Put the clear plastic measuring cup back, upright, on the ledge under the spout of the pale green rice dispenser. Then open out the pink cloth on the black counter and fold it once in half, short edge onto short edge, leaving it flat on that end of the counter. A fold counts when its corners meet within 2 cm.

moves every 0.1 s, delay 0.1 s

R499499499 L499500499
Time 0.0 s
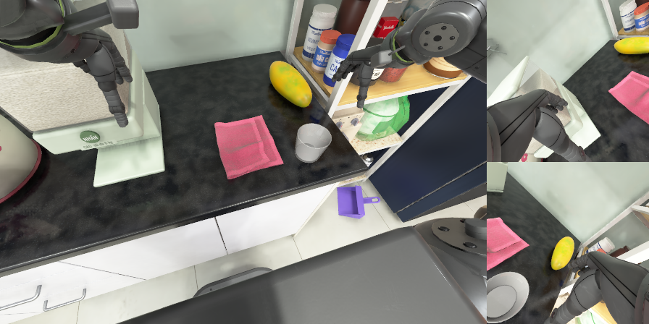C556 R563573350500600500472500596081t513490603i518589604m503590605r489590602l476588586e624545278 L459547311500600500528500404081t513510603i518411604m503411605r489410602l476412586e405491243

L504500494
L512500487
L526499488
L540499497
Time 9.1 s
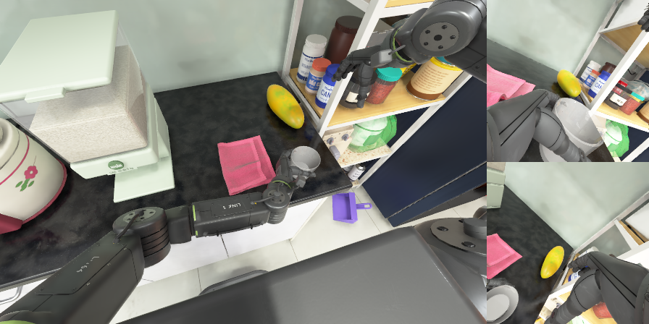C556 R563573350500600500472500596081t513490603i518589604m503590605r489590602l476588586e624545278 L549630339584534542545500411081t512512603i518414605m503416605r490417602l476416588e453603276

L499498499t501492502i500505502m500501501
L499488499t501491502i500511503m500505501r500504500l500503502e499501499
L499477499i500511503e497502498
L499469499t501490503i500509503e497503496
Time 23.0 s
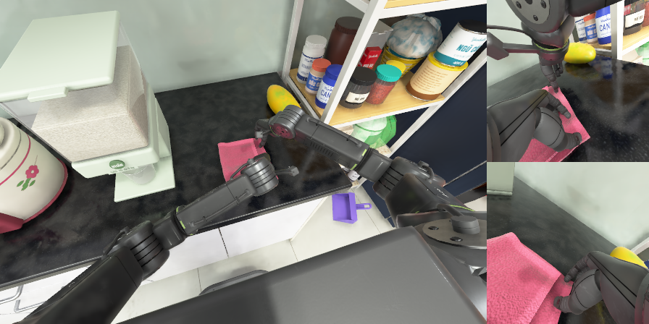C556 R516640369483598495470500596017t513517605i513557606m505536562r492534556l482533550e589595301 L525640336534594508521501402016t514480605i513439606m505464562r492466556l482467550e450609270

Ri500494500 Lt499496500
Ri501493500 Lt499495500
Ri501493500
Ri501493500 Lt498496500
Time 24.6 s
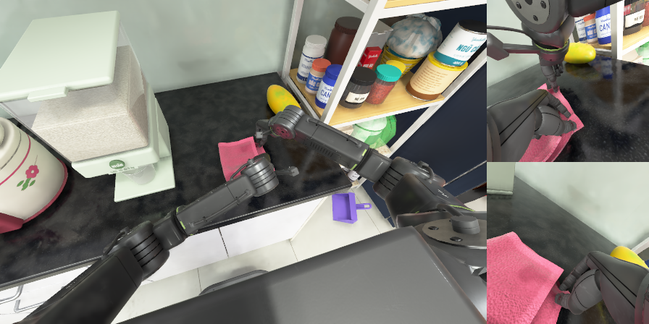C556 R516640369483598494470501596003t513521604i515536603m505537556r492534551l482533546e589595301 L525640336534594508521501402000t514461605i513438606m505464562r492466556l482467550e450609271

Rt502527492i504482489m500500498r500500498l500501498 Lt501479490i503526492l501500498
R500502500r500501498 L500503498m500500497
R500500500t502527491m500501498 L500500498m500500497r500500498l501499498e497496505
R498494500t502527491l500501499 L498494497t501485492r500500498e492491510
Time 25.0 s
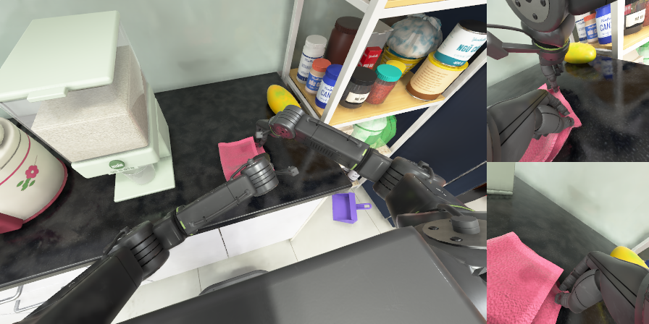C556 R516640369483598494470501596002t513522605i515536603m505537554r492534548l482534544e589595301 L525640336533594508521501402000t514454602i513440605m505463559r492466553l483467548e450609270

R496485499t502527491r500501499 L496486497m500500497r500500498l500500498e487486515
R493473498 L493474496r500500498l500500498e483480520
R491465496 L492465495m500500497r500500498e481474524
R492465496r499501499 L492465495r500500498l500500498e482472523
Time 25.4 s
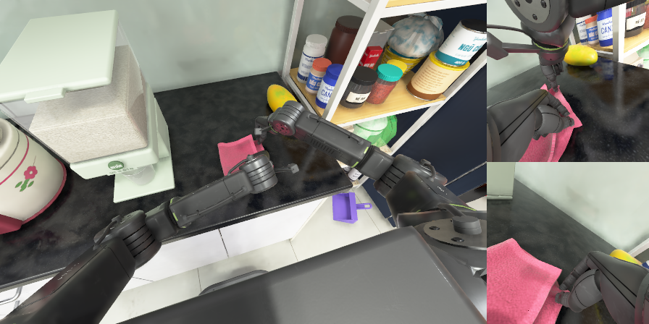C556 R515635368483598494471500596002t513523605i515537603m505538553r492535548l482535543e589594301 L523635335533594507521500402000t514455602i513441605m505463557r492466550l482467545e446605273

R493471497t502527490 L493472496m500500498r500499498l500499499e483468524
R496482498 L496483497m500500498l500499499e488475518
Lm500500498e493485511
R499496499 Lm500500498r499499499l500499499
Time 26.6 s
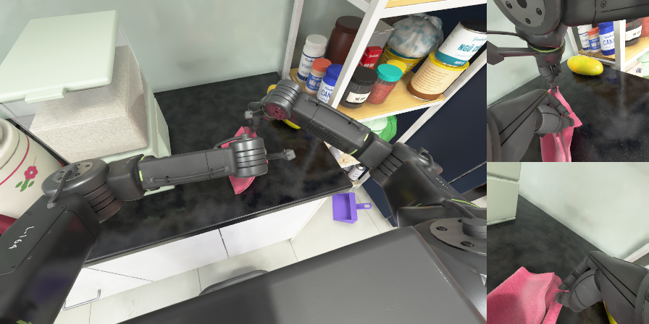C556 R508618365483598494472501596002t513523605i515537603m505538553r491536547l482535543e586590306 L515617332528596505516500401000t514455603i513441605m505462553r491464547l482465543e434581289

R464444488499503501500e481457533 L463444488497510512500e470415507
R464444488499503501500e478451532 L463445488497510512500e473412498
R463444488499504501500e477443531 L463445487497511512500e475411490
R462445487499504501500e475436528 L461446487497511512500e477412480
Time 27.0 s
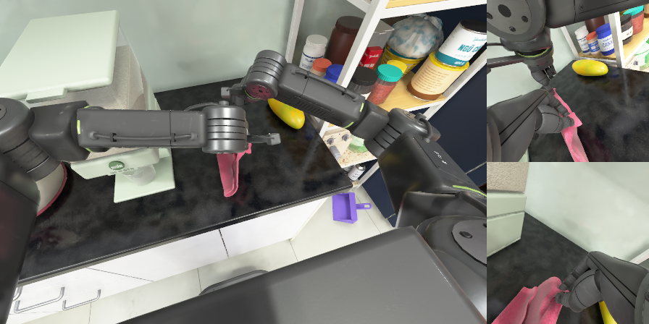C556 R496600362481598494476501597002t513523605i515537603m505538553r491536547l482535543e581577316 L503599329515599500504499400000t514455603i513441605m505462553r491464547l482465543e423552293

R460446487499504501500e471432523 L459448486496511513500e479416471
R459449486499504502500e468434518 L457450485496511514500e481421463
R458450486499504502500e464437512 L455452485496512514500e480435459
R457453486499504502500e460442507 L453454484497511513500e474455458
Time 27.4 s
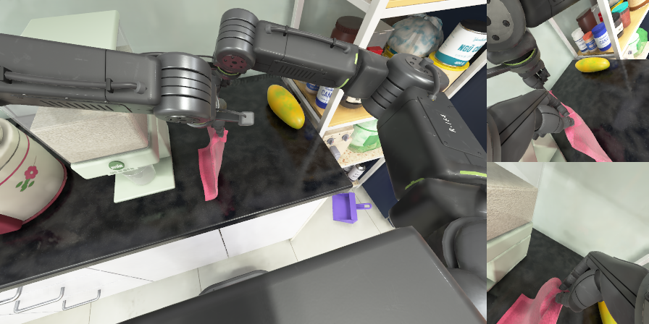C556 R482582358479598494481502598002t513523605i515537603m505538553r491536547l482535543e572555325 L488582324499600495491495401000t514455603i513441605m505462553r491464547l482465543e415523284

R455455485499504501500e457444502 L452456484497510512500e472467457
R454458484499504501500e456444496 L451460483497511513500e474473457
R459466485499504501500e461447491 L457468485497511513500e477485465
R483493490e484461491 L481495489498508509500
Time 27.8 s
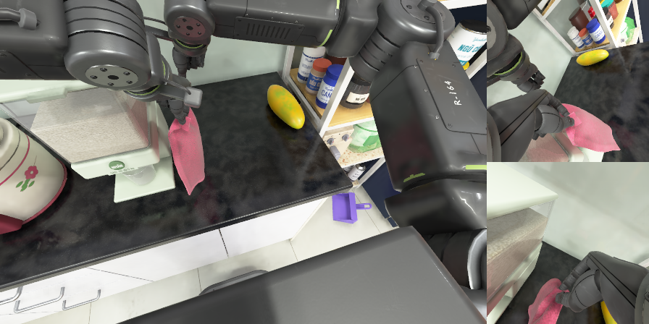C556 R467567353478597493485504599002t513523605i515537603m505538553r491536547l482535543e558535326 L471567319484598494479490403000t514455603i513441605m505462553r491464547l482465543e407508269

R510523497e510487496 L509525496498504505500
R532546503e529510501 L530547502
R541555506e536523503 L540555505
R542556506 L542556505500500499500
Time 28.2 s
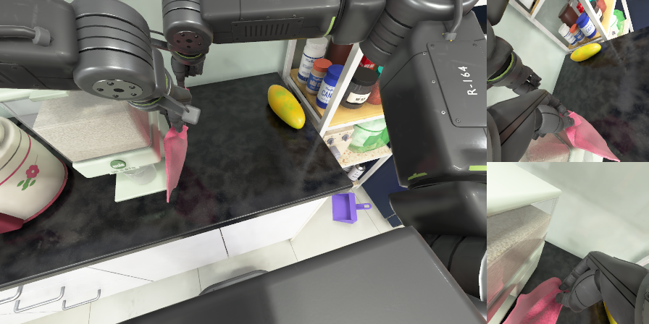C556 R469574352477597493487504599002t512523605i515537603m505538553r491536547l482535543e557527325 L473574318477597493474487404000t514455603i513441605m505462553r491464547l482465543e408508270

R540554503 L540555503502498496500
R539553502 L539554501503496490500
R540553502 L539553501504493484500
R542553503e535526493 L540552502505493481500
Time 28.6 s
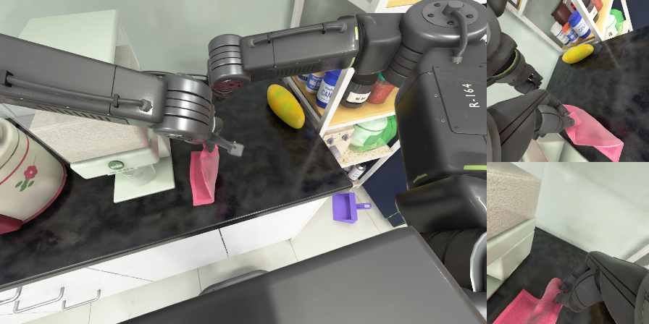C556 R482593354477597493487504599002t512523605i515537603m505538553r491536547l482535543e569537325 L486593320483598494476490403000t514455603i513441605m505462553r491464547l482465543e418516283

R543551504 L541552503505492481500
R543550504 L541551502505492480500e518555522
R542547504 L541548502505492480500
R539542503 L539543501505492479500
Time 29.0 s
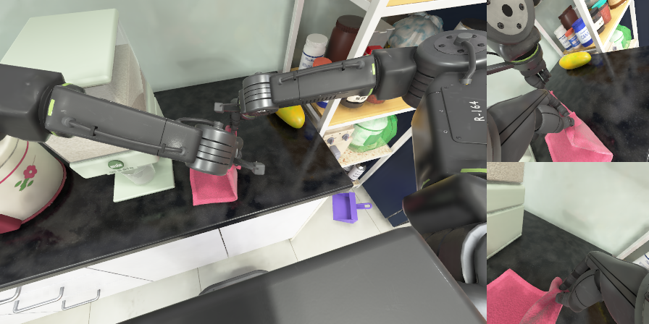C556 R497610355477597493487504599002t512523605i515537603m505538553r491536547l482535543e581545322 L500610322504600498485499401000t514455603i513441605m505462553r491464547l482465543e424533291

R537537503 L537539501505492480500
R535532503 L535534500505491479500
R536529503 L535531501505491479500e514555500
R537524503 L537526501505492480500e517550498
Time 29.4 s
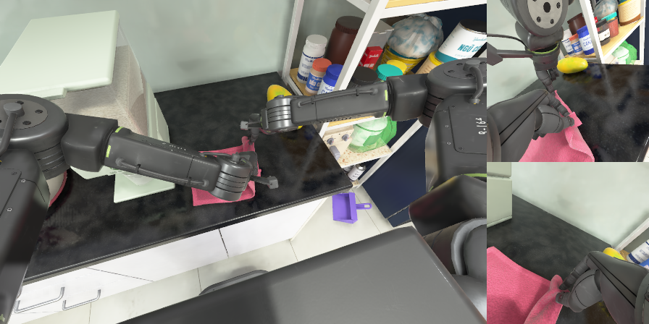C556 R510624357477597493487504599002t512523605i515537603m505538553r491536547l482535543e590552317 L513624323527596505495506400000t514455603i513441605m505462553r491464547l482465543e429553295

R538519503 L538521501505493482500e521544497
R536512503 L537514501504494485500e522539496
R532508502 L533509501503495488500e520534495
R521504501 L522505500502497492500e513525495
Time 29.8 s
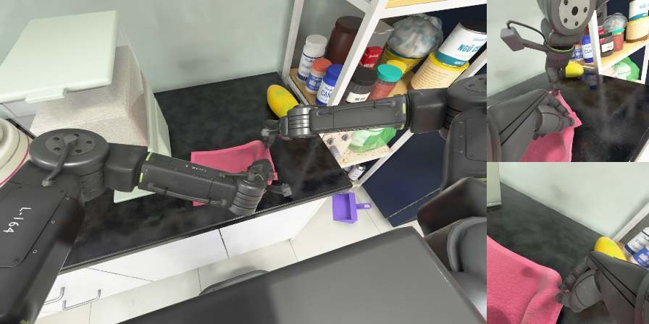C556 R523631358477597493487504599002t512523605i515537603m505538553r491536547l482535543e598555312 L525630324544589512504511401000t514455602i513441605m505462553r491464547l482465543e435568294

hold
hold
hold
hold
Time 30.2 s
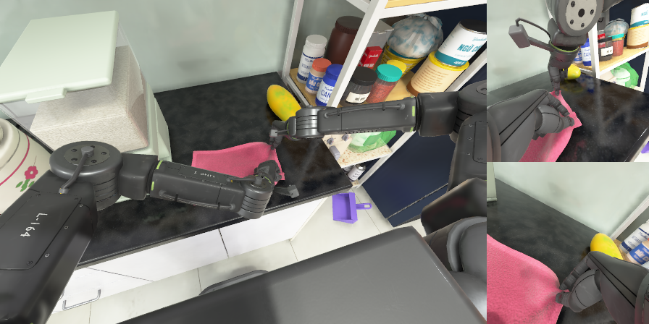C556 R526632358477597493487504599002t512523605i515537603m505538553r491536547l482535543e601555309 L529632325548587514507512401000t514455602i513441605m505462553r491464547l482465543e438574293

R501498500t503526491 L502498499t501485492e501504499
R503498500500500501500t502519494i502491495m500500502r500500501l500500501 L504498499t500495497i502516495m500500501r500500501l500500501e502507498
R504498500t501504498i499511501m500500505r500499505l501498503 L504498499t499515502i501505499m500500504r500501503l501502505e502509497
R504498499500500502500t500493500i498525502m500498507l500499504 L504498499t498528502i500496500m500502507r500502507l501502504e502509497
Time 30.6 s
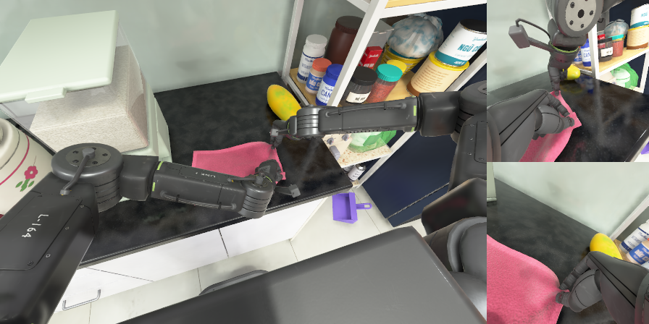C556 R527631359476597493487504599002t512523605i515538604m505538554r491536548l482535544e602555309 L530631325548587514507512401000t514456603i513441605m505462554r492464547l482465543e438575293

R504497499t500491500i498526501m500499507r500499507l500499503 L504498499500500501500t498529501i500494500m500501507r500501504l501502506e502511496
R503497499500500502500t500490500i499519500m500499503r500499504 L504497499t499520500m500501504e503511496
R503498499t500496500i499507500m500500502l500500501 L504498499499499501500t500508500i500497500m500500503r500500502l500500502e503510496
R504498499500501502500i499501500r500500501l501500501 L504498500499499501500l500500501e504508497
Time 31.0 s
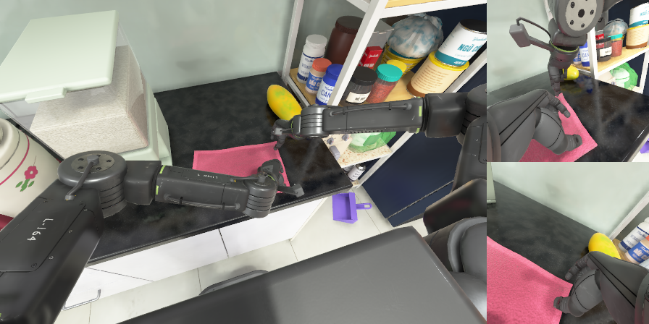C556 R529631359474596493487504599022t512515604i513564605m505536561r491534554l481533547e603554308 L532631325547587514507512401022t512485604i513436605m505464561r492465553l483468549e439578291

R505499499500501506500i500499500m500501501l501500501 L505498500496498504500e509508498
R505499499500501511500i500499500l501500501 L506497500493497508500r500500501e515507499
R506500500500501516500l500500501 L507497500491497510500e520508499
R507500500500501519500l500500501 L507498500490497510500r500500501e521508498
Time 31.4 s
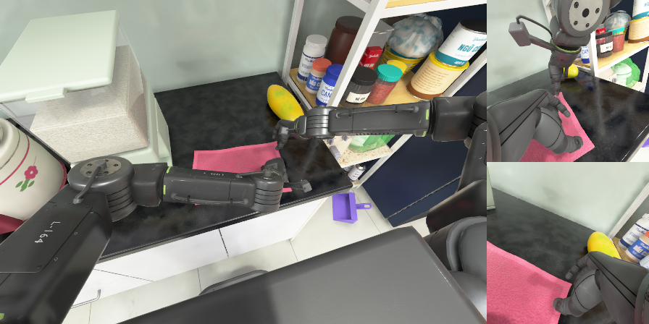C556 R530630359466594493488503599023t512515604i512564605m505537562r491534555l482533548e606555305 L534630325542590510509507401023t513485605i513436605m505464562r492466554l482468550e442581291

R507500499499501520500l500500501 L505499500493498507500r500501501e516506498
R506499499499501520500 L502499499
R506500499499501518500
R505500499500501515500
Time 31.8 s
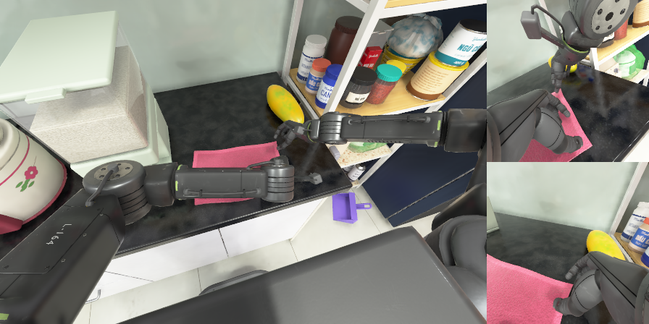C556 R531630359445583492488501599023t512515604i512564605m505537562r491534555l482533549e610557300 L535630325534594503511500401023t513485605i513436605m505464562r492466555l482468550e447583290

R503500499500500510500
hold
R500499499
hold
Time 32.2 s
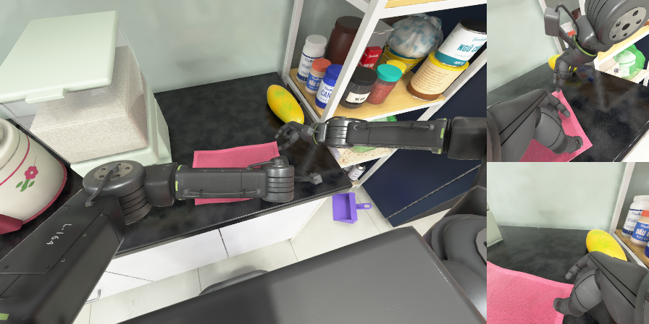C556 R532630359436577492488500599023t512515604i512564605m505537562r491534555l482533549e612559297 L535630325534594504511500401023t513485605i513436605m505464562r492467555l482468550e447583290

hold
hold
hold
R498499498
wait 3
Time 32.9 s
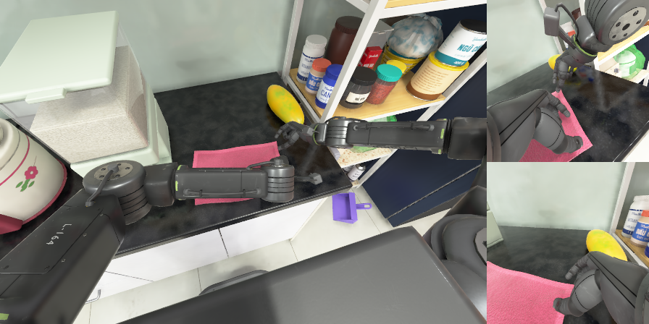C556 R532630359436577492488500599023t512515604i512564605m505537562r491534555l482533549e612559297 L535630325534594504511500401023t513485605i513436605m505464562r492467555l482468550e447583290

hold
R498509501500499500500 L500508501500498503500e508508497
R497518503500498500500 L501517503499497506500e515516492
R496523504 L502522504499497507500e518522488
R497522504500498500500 L502522504499498506500e516522487
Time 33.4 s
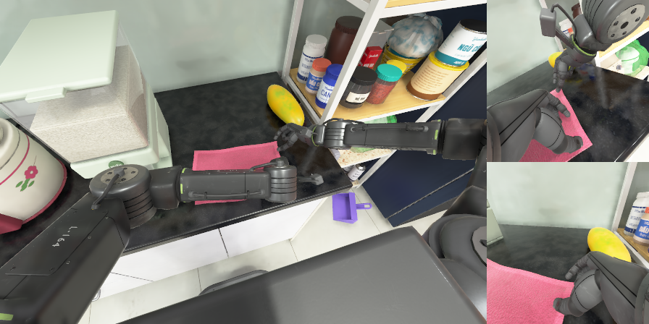C556 R532634360436577491487500599023t512515604i512564605m505537562r491534555l482533549e611561299 L535633326530595504513500401023t513485605i513436605m505464562r492467555l482468550e449585289

R498519502 L501519501500499504500e511519488
R499515500 L500516499e507516490
R499509499 L499509499e504510493
hold
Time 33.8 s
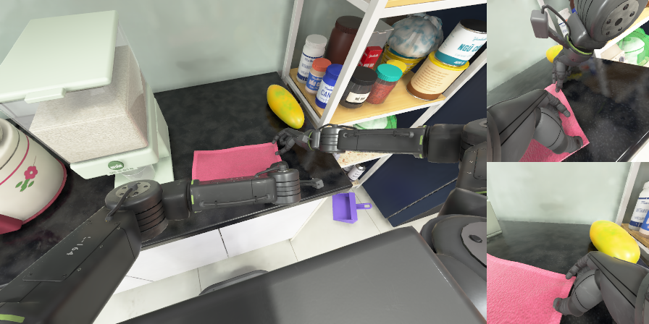C556 R531640361436577490485500599023t513515604i512564605m505537562r491534555l482533549e608565300 L536640327526597503514500401023t513485605i513436605m505464562r492467555l482468550e453592285

Li500501500
hold
Ri500499500
Rt498499500
R499503499 Li499501501
Rt498502500i499498500 Lt499497500i499502501
Rt499505500i500496500 Lt500495500i500505500
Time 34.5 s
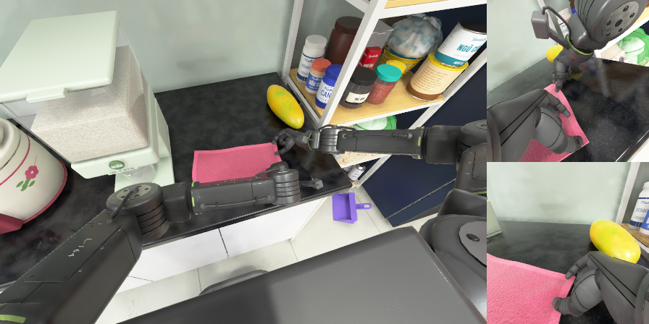C556 R531641362436576491486500599023t514515604i513564605m505537562r491534555l482533549e608566301 L536640327526597504514500401023t513485605i513436606m505464562r492467555l482468550e453593285

L499503499t500495500i500507500
Ri499496500 Lt500495500i500508500
R499503499t498505500i499496500 Lt500495500
Ri499496500 Lt499495500i500503499
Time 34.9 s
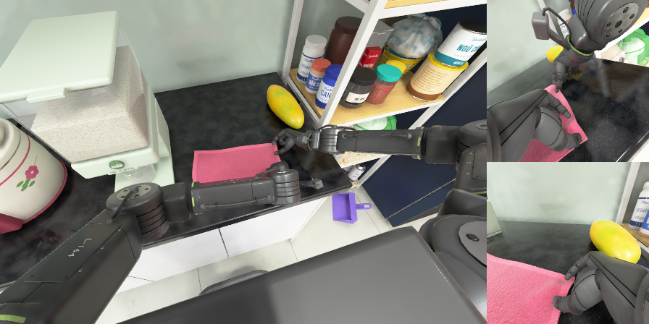C556 R531641362436576491485500599020t515517605i513561605m505537562r491534555l482533549e608566301 L536640328526596504514500401017t513480605i513438606m505464562r492467555l482468550e453593285

Rt498506500i500495500 Lt499495500
Rt498506499 Lt499495500i500502499
Rt498502499i499495500 Lt499495500
Ri499495500 Lt499495500i500502500
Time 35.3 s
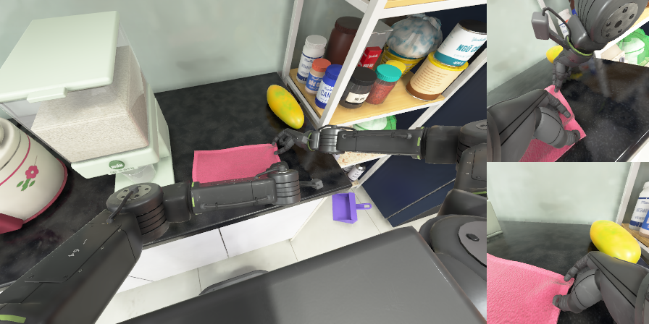C556 R531641362436576491485500599017t515518605i513558605m505537562r491534555l482533549e608566301 L536640328526596504514500401013t513476605i513437606m505464562r492467555l482468550e453594285

Lt499494500
Rt498501500i500494500 Lt499494500
Ri500494500 Lt499494499
Ri500494500 Lt499494499
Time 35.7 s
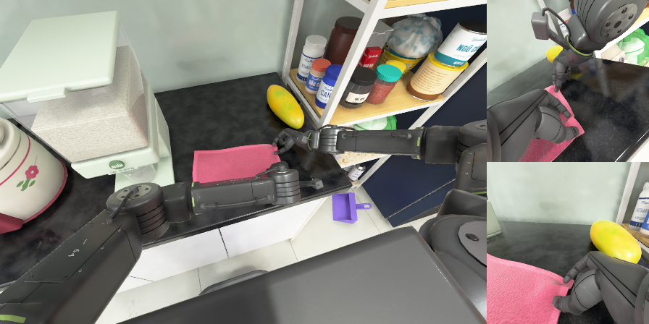C556 R531641362436576491485500599016t515517605i513553606m505537562r491534555l482533549e608566301 L536640327526596504514500401007t514470605i513437606m505464562r492467555l482468550e453594285

Ri500493500 Lt499494499
Ri500493500 Lt499496500
Ri500493499 Lt499497500
Ri501492498 Lt499497500
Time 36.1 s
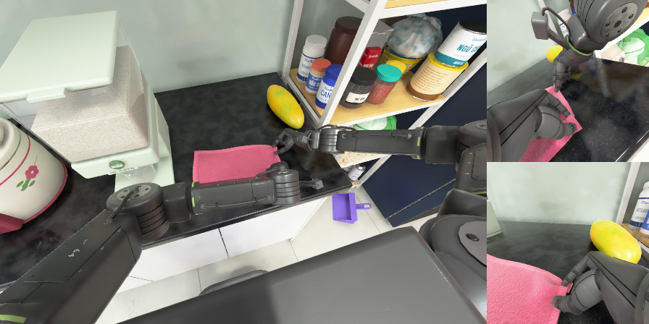C556 R531641362436576491485500599012t515517605i514546606m505537562r491534555l482533549e608566301 L536640327526596504514500401001t513464604i513437606m505464562r492467555l482468550e453594285

Ri501494498 Lt500496500
Rt498511498i501492497 Lt500492497i501511498m500500499r500500499l500499499
Rt499519495i503486493m500500497r500500497l501500498 Lt501485493i502520495m500500497r500500498l500500498
Rt500525492i504482490 Lt502479490i503527492r500500497
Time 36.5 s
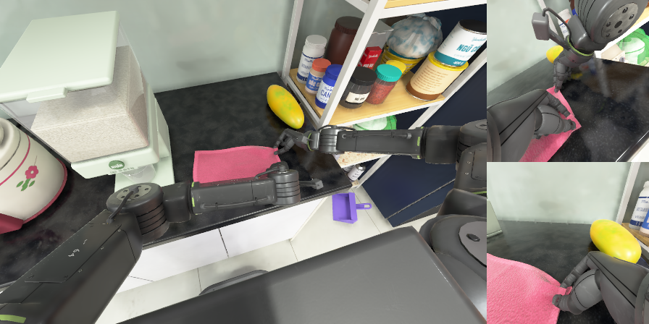C556 R531641361436576490485500599007t516518605i515538604m505537562r491534555l482533549e608566301 L536640327526597504514501401000t513460604i513437606m505463562r492467555l482467550e453594285

Rt499525492 Lm500500497l501500498
R500500501m500500497r500500498l500500498 L499501498m500500497r500500498l501499498
R499498501r500500498 L498498498r500500498
R495492500501500499500t499525492i503484491m500500497r500500498l500500498 L495493498499500499500m500500497r500500498l500500498
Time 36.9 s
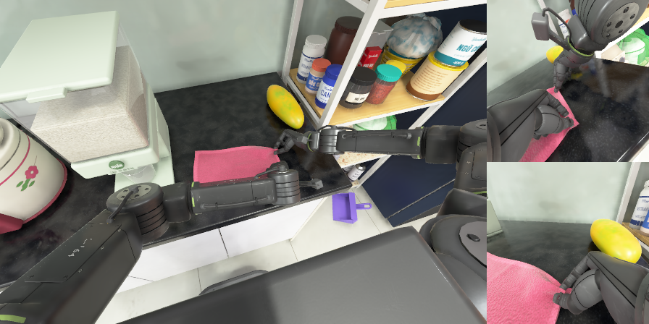C556 R531641361436576490485501599004t516520604i515536603m505537558r491534552l482533547e608566301 L536640328526597504514501401000t513455603i512440605m505463559r492467552l483467547e453593285

R491484499501500497500m500500498r500500498l500501498 L491487497500500497500r500500498l500500498
R485473497501500496500t500527492i504482489m500500498r500500498 L485477496500500494500r500500498
R481466496502500495500t500527491m500500498r500501498l500501498 L481469495501500493500m500500497r500500498l500500498
R481467496501500495500m500500498r500501498 L482470495501500494500r500499498l500499498e474492504
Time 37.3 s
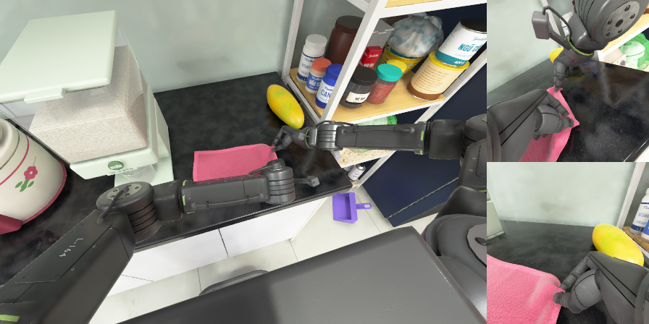C556 R528636360439578491485500599003t515521605i515536603m505537555r492534550l482534544e608563301 L532635327530595504514500401000t513455603i512440606m505462557r492467550l482467545e449593284

R484474497501500496500t500527491 L486475496501500496500e480487506
R490484498m500501499r500501499l500501499 L492485497m500500498e488488506
Rm500501499r500501499 L496493498500500499500m500500498r500499499l500499499
Lm500500498
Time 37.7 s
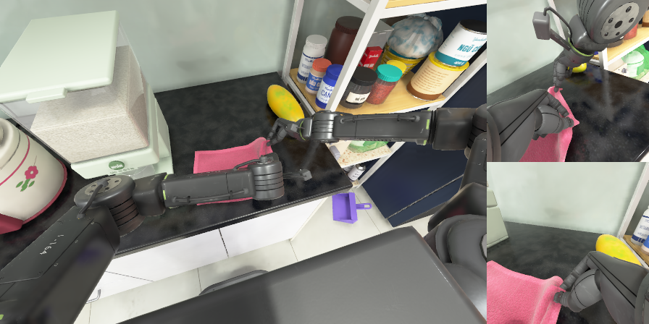C556 R524628360442581491485500599003t515522605i515537603m505538553r492535548l481535543e608559303 L528627326534594505514500401000t513455603i512440606m505462555r492466548l482466543e442590286

Rt500527490r500501499 Lm500500498
Ri504480488 Lr499499499
hold
R497496499501500499500 L497499498500500498500
R488491498501500496500 L489493497500500494500r500499500e482494501
R479484497502500492500e488491514 L479488495501500489500e466490499
